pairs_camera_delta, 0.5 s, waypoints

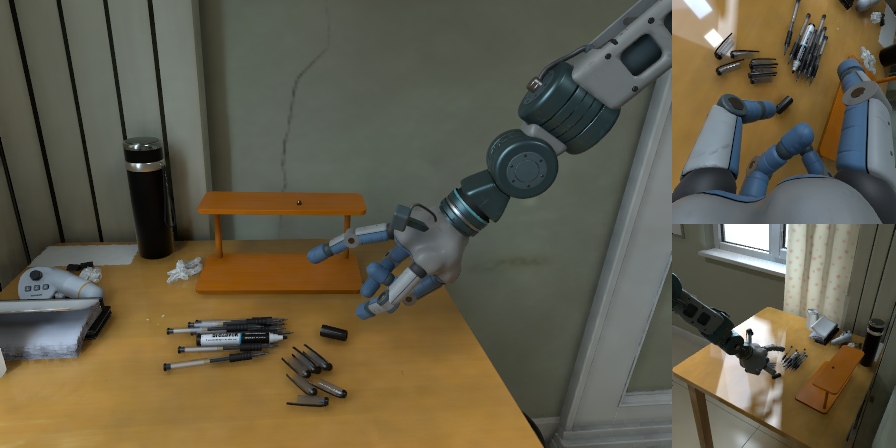R 46 101 647, -65 66 37, 15 -37 92, 34, tips 0 -27 157, 93 0 158, 0 27 158, 24 0 113. Camera 422, 3 -92 -39

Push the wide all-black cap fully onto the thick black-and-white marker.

position x=-14 y=+21 z=+14 rotation rx=+0.1 ry=+9.9 rz=+1.7 thumb thumb_x=+0 thumb_y=+0 thumb_z=+0 index index_x=+0 index_y=+0 index_z=+0 middle middle_x=+0 middle_y=+0 middle_z=+0 ring ring_x=+0 ring_y=+0 ring_z=-11
